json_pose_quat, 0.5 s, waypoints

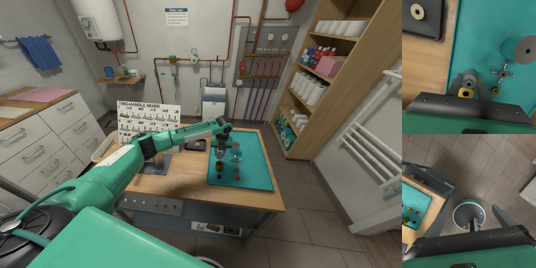R 420 -422 1142, 0 0 -100, -57 -82 0, 110. L 653 105 889, 0 0 -100, 27 -96 0, 35. Base. Camera 135 28 1478, 71 26 -65, 35 -94 0
{"right": {"position": [0.420, -0.422, 1.142], "rotation": [0.002, -0.954, 0.299, 0.000], "gripper": 0.110}, "left": {"position": [0.653, 0.105, 0.889], "rotation": [0.002, -0.991, -0.137, 0.001], "gripper": 0.035}, "base": [0.000, 0.000, 0.000]}

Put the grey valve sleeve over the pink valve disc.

{"right": {"position": [0.420, -0.422, 1.141], "rotation": [0.001, -0.954, 0.299, -0.001]}, "left": {"position": [0.638, 0.145, 0.959], "rotation": [0.002, -0.991, -0.137, 0.002], "gripper": 0.030}}
